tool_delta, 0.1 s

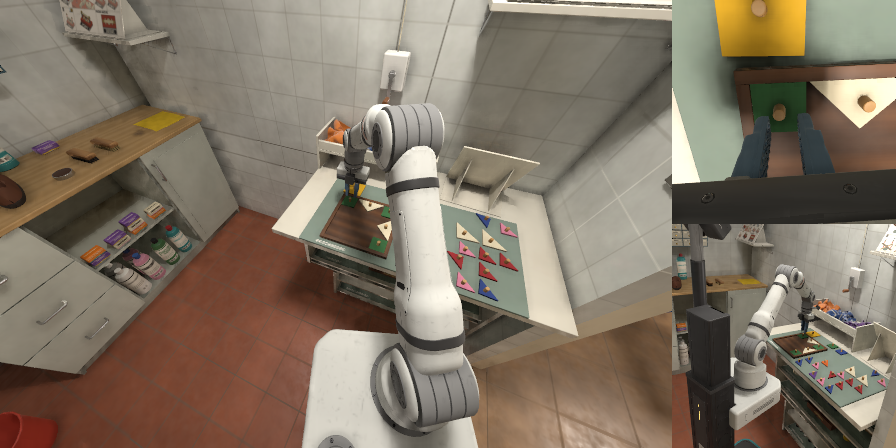R 62 594 664, 0 100 0, 94 0 -35, 22. Base. Camera 662, 0 76 65, 100 0 0

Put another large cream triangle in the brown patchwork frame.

R500531490500500511507 B500500500
